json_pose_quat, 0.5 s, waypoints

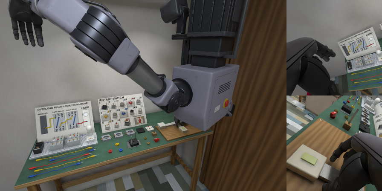R 323 -341 42, -15 5 -99, 33 94 0, 30, tips 15 16 124, 23 77 126, 5 43 73, -11 40 65, -27 38 59. L 371 564 739, 0 0 -100, -100 0 0, 96, tips 15 12 123, 26 -105 124, 5 -106 125, -16 -106 122, -40 -102 103. Base. Camera -294 642 746, 70 -62 -35, -66 -75 1
{"right": {"position": [0.323, -0.341, 0.042], "rotation": [0.080, -0.168, -0.983, -0.013], "gripper": 0.030, "thumb": [0.015, 0.016, 0.124], "index": [0.023, 0.077, 0.126], "middle": [0.005, 0.043, 0.073], "ring": [-0.011, 0.040, 0.065], "little": [-0.027, 0.038, 0.059]}, "left": {"position": [0.371, 0.564, 0.739], "rotation": [0.000, -0.707, 0.707, 0.000], "gripper": 0.096, "thumb": [0.015, 0.012, 0.123], "index": [0.026, -0.105, 0.124], "middle": [0.005, -0.106, 0.125], "ring": [-0.016, -0.106, 0.122], "little": [-0.040, -0.102, 0.103]}, "base": [0.000, 0.000, 0.000]}

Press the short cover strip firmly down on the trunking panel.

{"right": {"position": [0.329, -0.335, 0.086], "rotation": [0.043, -0.210, -0.977, -0.006], "gripper": 0.046, "thumb": [0.015, 0.004, 0.124], "index": [0.024, 0.088, 0.126], "middle": [0.005, 0.044, 0.074]}}
